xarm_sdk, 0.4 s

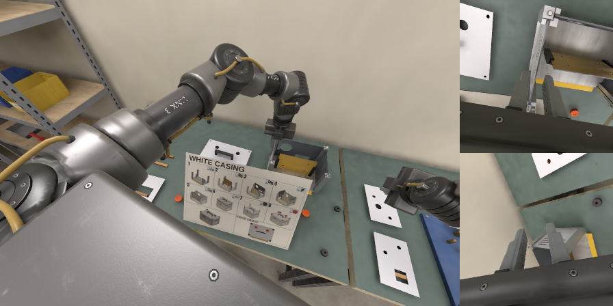R 583 -261 255, 67 0 -75, -75 0 -67, 29. L 645 109 167, -1 -3 -100, 18 -98 3, 20. Base. Camera 117 36 732, 54 31 -78, 49 -87 0
right.set_servo_cartesian([582.8, -261.2, 254.6, -138.2, -0.1, -89.8])
right.set_gripper_position(228)
left.set_servo_cartesian([645.1, 108.9, 166.7, 178.5, 0.8, 10.5])
left.set_gripper_position(155)
base.move(0.0, 0.0, 0.0)

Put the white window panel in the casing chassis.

right.set_servo_cartesian([582.5, -260.5, 254.9, -138.1, -0.2, -89.8])
left.set_servo_cartesian([600.9, 143.5, 184.0, 153.5, 5.8, -1.8])
base.move(0.1, 0.0, 0.0)
